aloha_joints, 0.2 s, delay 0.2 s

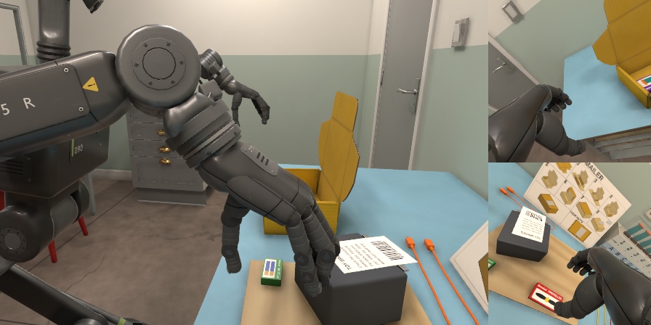R joints 105 79 -80 99 76 -72 29, 525 -452 148, 0 0 -100, 99 -12 0, 65, tips 15 6 124, 21 87 125, 4 87 125, -13 87 122, -28 89 109. L joints 131 76 -106 126 70 -67 64, 484 290 171, 15 -12 -98, -98 -11 -14, 70, tips 15 -4 125, 21 -89 126, 4 -89 125, -13 -90 121, -27 -90 109. Torso joints 182. Base. Camera 508 -766 356, -4 96 -29, 100 4 0
[2.286, 1.325, -1.843, 2.206, 1.219, -1.176, 1.116, 0.73, 0.015, -0.004, 0.125, 0.021, -0.089, 0.126, 0.004, -0.089, 0.125, -0.013, -0.090, 0.121, -0.027, -0.090, 0.109, 1.826, 1.377, -1.390, 1.736, 1.332, -1.258, 0.501, 0.68, 0.015, 0.006, 0.124, 0.021, 0.087, 0.125, 0.004, 0.087, 0.125, -0.013, 0.087, 0.122, -0.028, 0.089, 0.109, 0.182, 0.000, 0.000, 0.000]

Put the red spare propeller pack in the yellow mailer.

[2.286, 1.324, -1.843, 2.206, 1.219, -1.177, 1.117, 0.73, 0.015, -0.004, 0.125, 0.021, -0.089, 0.126, 0.004, -0.089, 0.125, -0.013, -0.090, 0.121, -0.028, -0.091, 0.109, 1.810, 1.407, -1.392, 1.736, 1.339, -1.234, 0.475, 0.68, 0.015, 0.006, 0.124, 0.021, 0.086, 0.125, 0.004, 0.087, 0.125, -0.013, 0.087, 0.122, -0.028, 0.090, 0.109, 0.182, 0.000, 0.000, 0.000]
